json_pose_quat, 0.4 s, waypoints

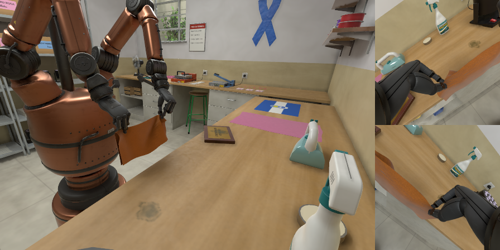R 474 -78 1016, -7 14 -99, 100 0 -7, 0, tips 12 28 105, 15 38 104, 5 38 53, -8 36 47. L 475 110 1017, -6 -34 -94, -100 1 7, 0, tips 13 -29 105, 15 -41 105, 5 -38 52, -9 -36 47. Camera 932 -417 1246, -50 79 -36, 84 54 2
{"right": {"position": [0.474, -0.078, 1.016], "rotation": [0.077, -0.708, -0.702, -0.026], "gripper": 0.000, "thumb": [0.012, 0.028, 0.105], "index": [0.015, 0.038, 0.104], "middle": [0.005, 0.038, 0.053], "ring": [-0.008, 0.036, 0.047]}, "left": {"position": [0.475, 0.110, 1.017], "rotation": [0.146, 0.698, -0.694, 0.099], "gripper": 0.000, "thumb": [0.013, -0.029, 0.105], "index": [0.015, -0.041, 0.105], "middle": [0.005, -0.038, 0.052], "ring": [-0.009, -0.036, 0.047]}}

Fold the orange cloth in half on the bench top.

{"right": {"rotation": [0.082, -0.707, -0.702, -0.020], "thumb": [0.015, 0.050, 0.095], "index": [0.019, 0.018, 0.093], "middle": [0.005, 0.038, 0.052]}, "left": {"position": [0.476, 0.110, 1.017], "rotation": [0.149, 0.699, -0.693, 0.092], "gripper": 0.001, "thumb": [0.015, -0.053, 0.095], "index": [0.019, -0.018, 0.093], "middle": [0.005, -0.037, 0.054]}}
